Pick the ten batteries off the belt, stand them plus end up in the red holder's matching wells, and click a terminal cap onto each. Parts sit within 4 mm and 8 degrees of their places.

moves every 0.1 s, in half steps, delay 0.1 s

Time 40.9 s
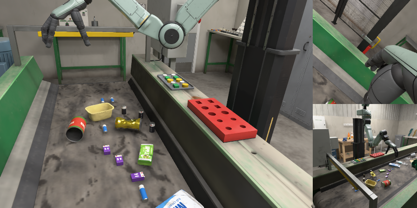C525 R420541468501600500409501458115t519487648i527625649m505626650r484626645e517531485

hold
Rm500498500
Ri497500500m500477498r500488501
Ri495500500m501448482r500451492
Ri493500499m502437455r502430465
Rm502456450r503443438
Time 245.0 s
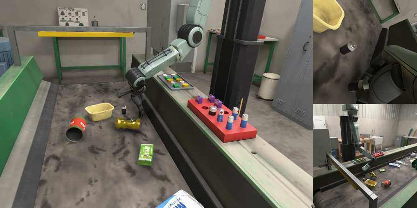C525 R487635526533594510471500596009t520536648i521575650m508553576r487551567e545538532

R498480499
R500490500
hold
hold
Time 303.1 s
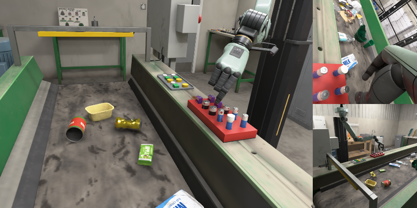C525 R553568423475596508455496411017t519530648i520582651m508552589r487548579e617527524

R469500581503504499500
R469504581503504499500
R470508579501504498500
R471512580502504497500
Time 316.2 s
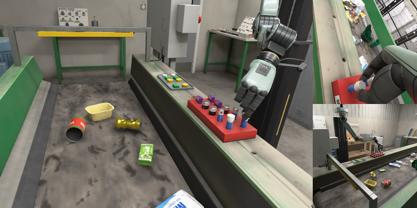C525 R575579411478597510449497414007t519536648i525570650m508554576r487552567e625524515

R500498500
R498496499
R498494499
Rt505520494i500480492
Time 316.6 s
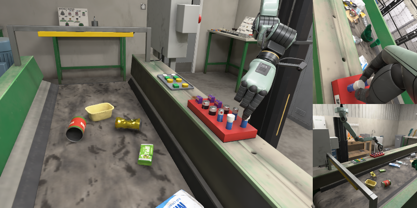C525 R575578411478597510449498414007t523536649i525571651m508554576r487552567e625524515

R500494500t503516496i499483494
Rt502519495i501481493
Rt501522494i503480493
Rt501522493i504479492
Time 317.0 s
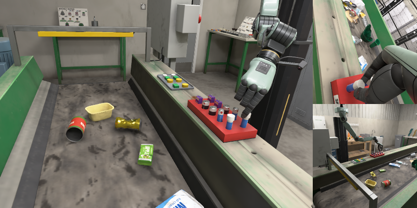C525 R575578411478597510449497414004t525538649i522569650m508554576r487552567e625524515

Rt500520493
Rt499514496i502485495
R500502500t499506499i500493498
R503504499t500499500i499500500
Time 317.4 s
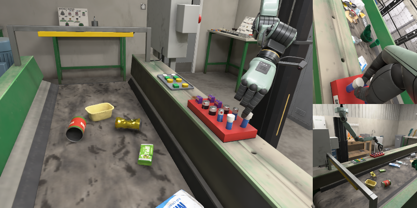C525 R575578410478597510448497414005t524538649i521570650m508554576r487552567e625524515

R503506499
R501506498t501500500i500500499
Rt501500500i500501500
R500504500t501499500i500502500
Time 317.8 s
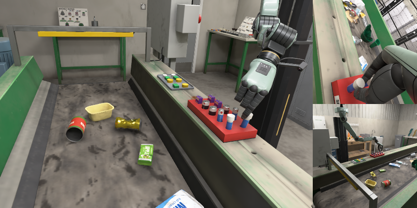C525 R575579410478597510448497414008t524535649i521571650m508554576r487552567e625523515

R500502500t500496500i499507500m500500502r500499502
Rt497491499i498511499r500498506
Rt496493500i499509500m500499508r500499506
Rt496497500m500499505r500499507
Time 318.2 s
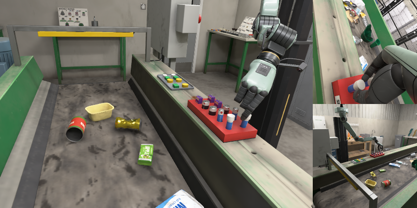C525 R575579410478597510448497414020t522528649i520581650m508553579r487550572e625524515

Rt498501500m500499509r500499506
Rt499503500r500498505
Rt499502500m499500505
hold
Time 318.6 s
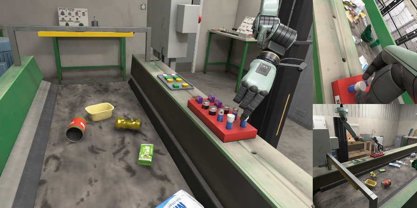C525 R575579410478597510448497414018t520530649i520583650m508552588r487548579e625524515

R499502502i500499500m500501502r500500501
Rt500504500i500495500
Rt500505500
Rt500505500i500494500
Rt500505500i501494500
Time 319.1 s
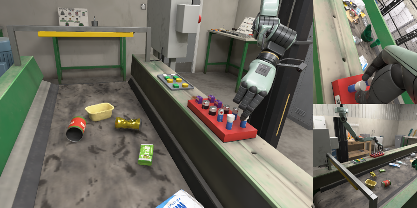C525 R575579410478597510448497414012t520534649i520578650m508553590r487548580e625524515

Rt500504500i501494500
Rt500501500i500498500
Rt500505498i500495498m500500499r500500499
Rt500509497i501491497m500499496r500500496
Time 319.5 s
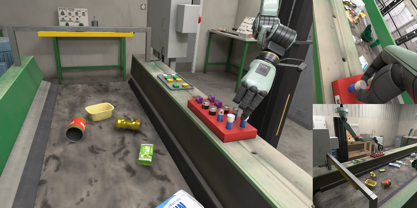C525 R575579410478597510448497414009t520535649i521575651m508553590r487548580e625524515

Rt501512496i502489496
Rt501511497m500500496r500500496
Ri502489497m500500496r500500497
R500496500m500500496r500500497
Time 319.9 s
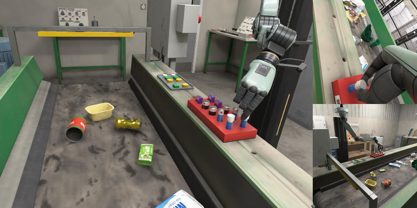C525 R575579410478597510448497414007t520537648i521574650m508553584r487548575e625524515

Rm500500496r500500497
R500494500m500500496r500501497
R501494503
R501494503m500500496r500501497
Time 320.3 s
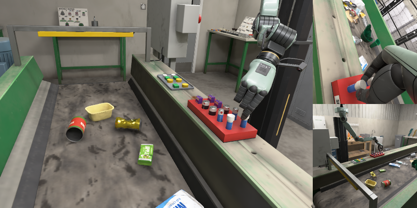C525 R575578410478597510448497414007t520537648i521574650m508553580r487549571e625524515

hold
R500498500
Rm500501498r500502498
hold
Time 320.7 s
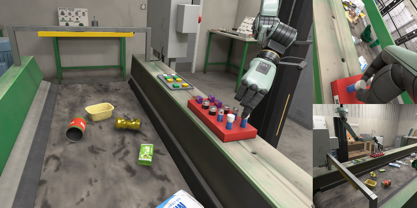C525 R575578410478597510448497414007t520537648i521574650m508553576r487551568e625524515

hold
R500502500
R500504500
R500506500
R500506500t501508498i501492498
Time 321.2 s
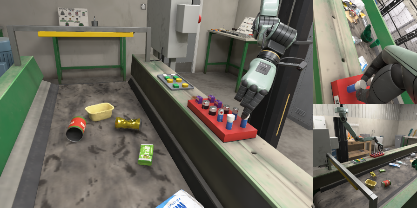C525 R575578410478597510448497414008t520537648i521574650m508554575r487552567e625524515

Rt500503499i500497499
Rt500499500i500501500
R502500501
Rt500499500
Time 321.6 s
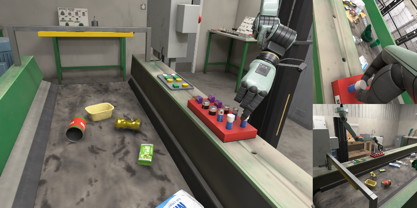C525 R575579410478597510448497414010t520535648i521576650m508554575r487552567e625524515

Rt500499500i500501500
Rt500497500i500503500
Rt500495500i499506500m500499503r500499503
Rm500499507r500499506
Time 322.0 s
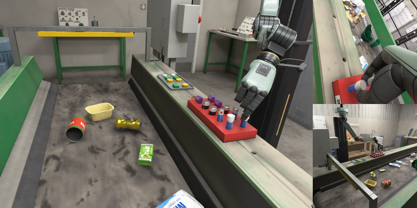C525 R575579410478597510448497414015t519532648i521579650m508553576r487551568e625524515

Rt500498500m500500507r500499506
R500498500m500500507r500499507
R500494500m499501505r500499506
R500490500m499501504r500498505
